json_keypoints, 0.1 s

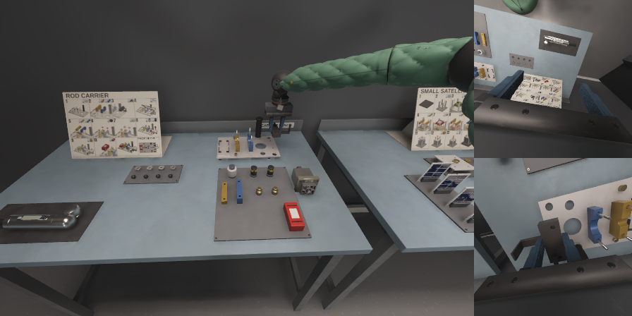R 902 -179 116, -1 1 -100, -5 100 1, 35. L 545 609 607, 0 0 -100, 0 100 0, 110. Base. Head 0 38. Camera 148 3 538, 79 0 -62, 0 -100 0
{"right": {"points": [902.7, -179.6, 236.4, 902.9, -206.6, 116.2, 900.4, -151.2, 116.5]}, "left": {"points": [545.1, 609.1, 726.6, 544.8, 673.9, 606.5, 544.9, 543.9, 606.7]}, "base": [0.0, 0.0, 0.000], "head": [-0.003, 0.658]}

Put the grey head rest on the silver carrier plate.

{"right": {"points": [923.0, -184.0, 211.0, 923.1, -193.6, 91.0, 922.2, -173.7, 91.0]}, "left": {"points": [545.0, 609.3, 726.7, 544.8, 674.2, 606.6, 544.9, 544.2, 606.8]}, "base": [0.2, 0.0, 0.000]}
